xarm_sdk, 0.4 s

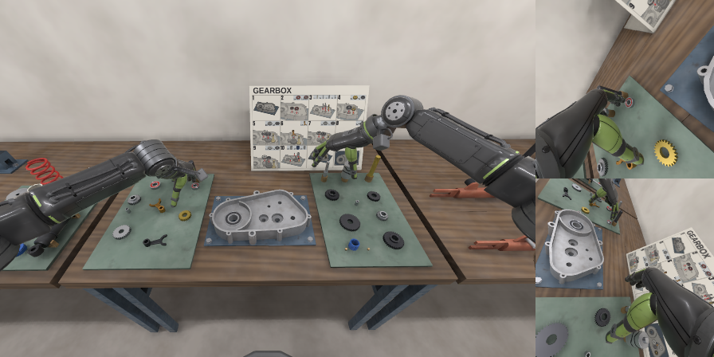R 585 -196 123, 0 0 -100, 49 87 0, 96, tips 15 -12 123, 21 106 124, 4 106 125, -13 107 122, -28 104 102. L 575 266 42, -3 25 -97, -98 16 8, 96, tips 15 13 123, 24 -106 124, 7 -106 126, -10 -40 66, -22 -39 60. Base. Head 0 43. Camera 106 0 533, 73 0 -68, 0 -100 0
right.set_servo_cartesian([584.7, -195.5, 122.6, -179.9, 0.0, 150.3])
right.set_gripper_position(850)
right.move_thumb(15.0, -12.0, 123.1)
right.move_index(21.1, 105.7, 124.2)
right.move_middle(4.0, 106.2, 125.3)
right.move_ring(-12.5, 106.7, 121.6)
right.move_little(-28.1, 104.4, 102.2)
left.set_servo_cartesian([575.0, 266.3, 42.3, 175.6, 13.8, -100.5])
left.set_gripper_position(850)
left.move_thumb(14.8, 12.5, 122.7)
left.move_index(23.6, -105.9, 124.2)
left.move_middle(6.6, -106.2, 125.6)
left.move_ring(-9.9, -40.5, 66.0)
left.move_little(-21.7, -39.2, 60.0)
base.move(0.0, 0.0, 0.0)
head.move(0.0, 43.0)

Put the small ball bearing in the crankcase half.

right.set_servo_cartesian([584.7, -195.8, 122.6, -179.9, 0.0, 150.3])
right.move_thumb(14.9, -11.9, 123.1)
left.set_servo_cartesian([576.4, 265.2, 36.4, 175.7, 13.8, -100.5])
left.move_thumb(14.9, 12.6, 122.7)
left.move_index(23.5, -106.3, 124.0)
left.move_middle(6.5, -105.9, 125.5)
left.move_ring(-9.9, -40.4, 66.3)
left.move_little(-21.4, -39.3, 59.6)
base.move(-0.2, -0.2, 0.0)
head.move(0.1, 43.0)
